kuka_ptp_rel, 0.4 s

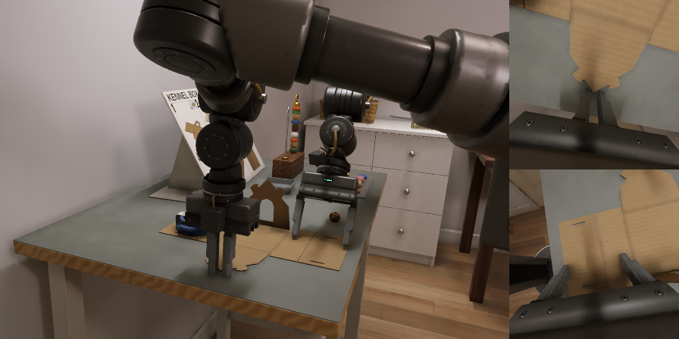R joints 99 12 -112 114 -38 1 -91, 406 49 17, -10 49 -87, 98 20 0, 90. L joints 107 35 -119 111 -69 6 86, 488 269 12, 0 3 -100, -98 -20 0, 14. Torso joints 617. Camera 112 774 346, 51 -82 -25, -84 -54 4

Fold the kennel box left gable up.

R: GRIP(90.0)
L: PTP_REL {A1 -0.11, A2 -0.33, A3 0.04, A4 -0.90, A5 0.00, A6 0.28, A7 -0.51}
